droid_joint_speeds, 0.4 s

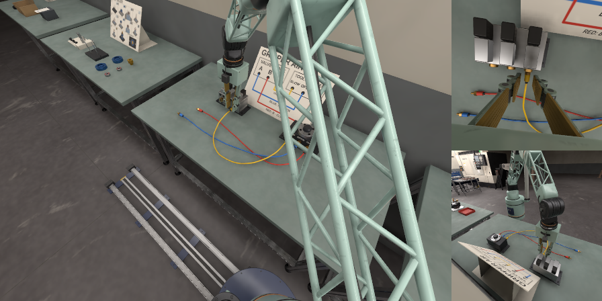R joints -50 54 76 0 50 50, 636 726 75, 0 1 -100, 0 -100 -1, 34. Torso joints 162. Base. Camera 35 257 731, 44 37 -82, 65 -76 0

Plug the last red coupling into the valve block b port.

[-0.06, 0.00, -0.10, -0.02, 0.11, -0.48, 0.81, 0.000, 0.000, 0.000, 0.000]
